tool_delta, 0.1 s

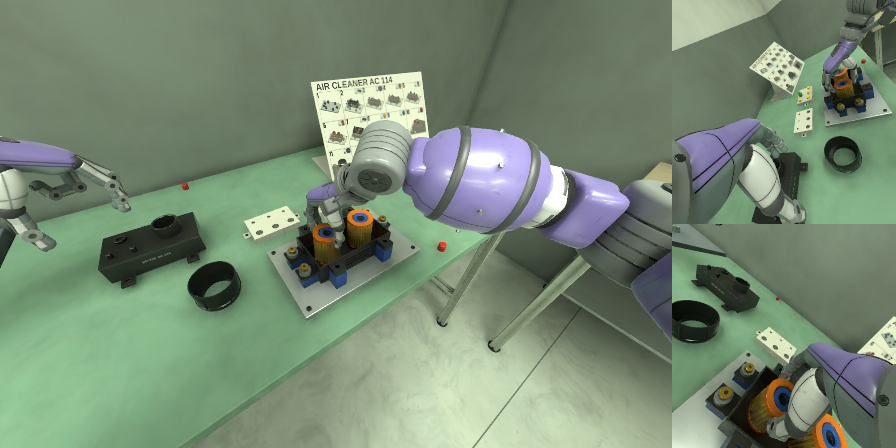R -20 330 349, 0 100 0, -63 0 78, 49, tips 15 12 124, 24 77 125, 6 77 125, -10 42 56. L -351 215 254, 0 100 0, -43 0 -90, 75, tips 15 -2 124, 24 -91 125, 6 -92 126, -10 -40 66. Base. Head 0 41. Camera 1267, 0 66 75, 100 0 0

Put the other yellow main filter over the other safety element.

R500500500500500500505t500498500i500504500m500503500r500499500 L500500500500500500501t500500500i500500500m500500500r499500500 B500500500
